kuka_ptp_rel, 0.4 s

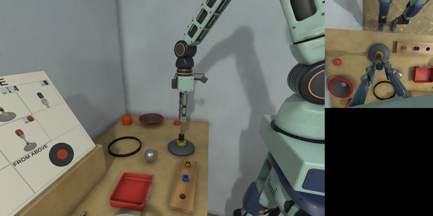R joints 8 20 -17 122 9 39 -48, 397 -152 176, 1 0 -100, -31 95 0, 28. Torso joints 453. Base. Camera 315 494 455, 25 -90 -35, -97 -26 -1

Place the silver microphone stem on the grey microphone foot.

PTP_REL {A1 -4.29, A2 0.42, A3 -4.63, A4 0.11, A5 2.32, A6 0.14, A7 19.65}
GRIP(17.3)
